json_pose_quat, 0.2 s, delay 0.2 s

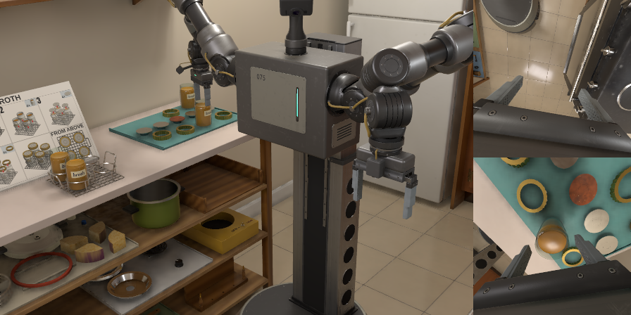R -100 -613 117, 0 0 -100, -29 -96 0, 86. L 375 510 228, 0 0 -100, 0 100 0, 110. Base. Camera 1330 1070 801, -63 -67 -39, -71 70 -4
{"right": {"position": [-0.100, -0.613, 0.117], "rotation": [0.002, -0.989, 0.147, -0.001], "gripper": 0.086}, "left": {"position": [0.375, 0.510, 0.228], "rotation": [0.000, 0.000, -1.000, 0.000], "gripper": 0.110}, "base": [0.000, 0.000, 0.000]}

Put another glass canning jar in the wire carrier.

{"right": {"position": [-0.100, -0.615, 0.076]}}
